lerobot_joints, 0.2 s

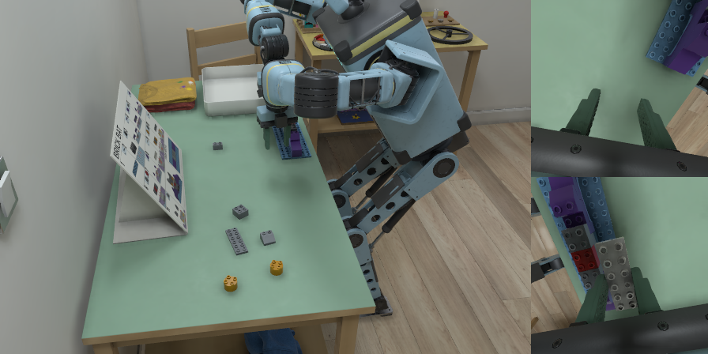R joints 140 21 -107 126 98 -72 11, 355 -49 110, 0 0 -100, 100 1 0, 31. L joints 141 41 -113 132 -86 73 8, 377 157 98, 1 -1 -100, -98 -18 -1, 48. Torso joints 344. Base. Camera 559 1457 893, -9 -81 -57, -99 12 -1
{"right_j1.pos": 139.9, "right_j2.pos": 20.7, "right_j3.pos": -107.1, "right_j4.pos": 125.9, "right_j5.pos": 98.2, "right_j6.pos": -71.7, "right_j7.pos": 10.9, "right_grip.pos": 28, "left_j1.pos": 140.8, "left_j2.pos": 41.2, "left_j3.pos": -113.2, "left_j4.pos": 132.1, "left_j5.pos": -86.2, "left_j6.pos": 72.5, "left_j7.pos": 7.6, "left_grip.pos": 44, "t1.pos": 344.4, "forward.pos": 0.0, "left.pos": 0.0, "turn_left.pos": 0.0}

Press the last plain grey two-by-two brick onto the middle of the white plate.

{"right_j1.pos": 139.0, "right_j2.pos": 16.5, "right_j3.pos": -106.4, "right_j4.pos": 129.0, "right_j5.pos": 96.7, "right_j6.pos": -70.5, "right_j7.pos": 18.5, "right_grip.pos": 0, "left_j1.pos": 140.2, "left_j2.pos": 48.9, "left_j3.pos": -115.9, "left_j4.pos": 127.4, "left_j5.pos": -87.2, "left_j6.pos": 73.6, "left_j7.pos": 0.0, "left_grip.pos": 44, "t1.pos": 347.4, "forward.pos": 0.0, "left.pos": 0.0, "turn_left.pos": 0.0}
